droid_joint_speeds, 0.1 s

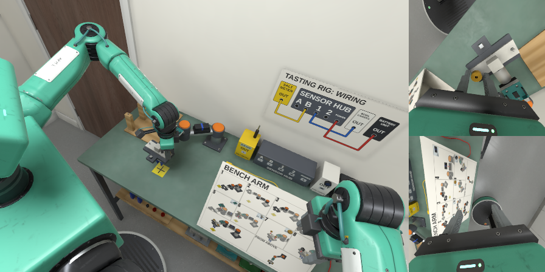R joints 144 79 -122 114 -73 106 -93, 441 -461 367, -1 0 -100, -81 -59 1, 70. L joints 104 27 -109 119 -85 73 52, 455 58 175, 1 0 -100, 61 80 0, 32. Torso joints 697. Base. Camera 140 -346 880, 52 39 -76, 69 -72 10

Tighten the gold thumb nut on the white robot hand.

[0.00, 0.00, 0.00, 0.00, 0.00, 0.00, 0.00, 0.36, 0.02, -0.03, -0.02, 0.00, 0.01, 0.01, 2.26, 0.71, 0.001, 0.000, 0.000, 0.00]
